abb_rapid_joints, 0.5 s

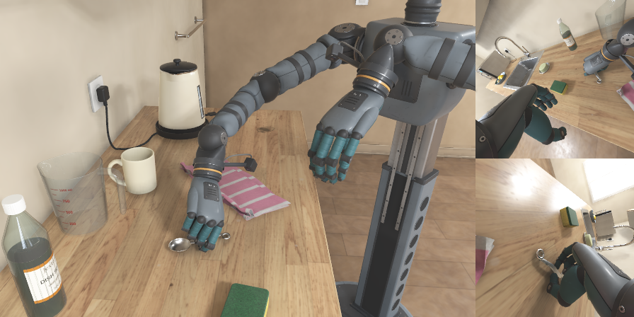R joints 70 17 -76 43 86 -40 -61, 652 -81 0, 39 -16 -91, 36 93 0, 2, tips 18 34 106, 18 58 108, 6 44 65, -10 42 58, -21 41 53. L joints 98 41 -81 111 -115 88 -111, 481 99 202, 0 1 -100, -100 0 0, 51, tips 15 -14 125, 21 -80 125, 4 -80 125, -13 -80 122, -28 -82 109. Torso joints 786. Camera 982 429 519, -58 -67 -47, -76 65 1
T_ROB_R: MoveAbsJ [69.9,16.6,-75.5,42.7,86.1,-39.7,-60.5], vmax, fine, tool0;
T_ROB_R: g_MoveTo 1.8;
T_ROB_R: Set_thumb [17.9,34.5,105.8];
T_ROB_R: Set_index [18.3,58.2,107.5];
T_ROB_R: Set_middle [6.4,44.3,64.6];
T_ROB_R: Set_ring [-9.9,41.6,58.1];
T_ROB_R: Set_little [-21.5,40.7,52.5];
T_ROB_L: MoveAbsJ [97.6,40.5,-81.2,111.4,-114.7,88.1,-110.8], vmax, fine, tool0;
T_ROB_L: g_MoveTo 50.7;
T_ROB_L: Set_thumb [14.8,-14.0,124.5];
T_ROB_L: Set_index [20.6,-79.7,124.9];
T_ROB_L: Set_middle [4.3,-79.7,125.4];
T_ROB_L: Set_ring [-12.5,-80.0,121.7];
T_ROB_L: Set_little [-27.7,-81.8,109.0];
Set_torso [786.3];

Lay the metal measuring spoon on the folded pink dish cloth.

T_ROB_R: MoveAbsJ [72.1,18.4,-75.8,46.7,84.6,-41.9,-56.6], vmax, fine, tool0;
T_ROB_R: g_MoveTo 0.0;
T_ROB_R: Set_thumb [17.5,36.9,104.8];
T_ROB_R: Set_index [18.7,55.4,106.4];
T_ROB_R: Set_middle [6.4,44.5,66.6];
T_ROB_R: Set_ring [-9.8,41.1,59.8];
T_ROB_R: Set_little [-21.6,40.9,54.5];
T_ROB_L: MoveAbsJ [97.6,40.6,-81.2,111.6,-114.7,88.2,-110.7], vmax, fine, tool0;
T_ROB_L: g_MoveTo 50.9;
T_ROB_L: Set_thumb [14.9,-14.1,124.5];
T_ROB_L: Set_index [20.4,-80.3,124.3];
T_ROB_L: Set_middle [4.3,-79.7,124.6];
T_ROB_L: Set_ring [-12.7,-79.6,122.1];
T_ROB_L: Set_little [-27.8,-81.5,109.6];
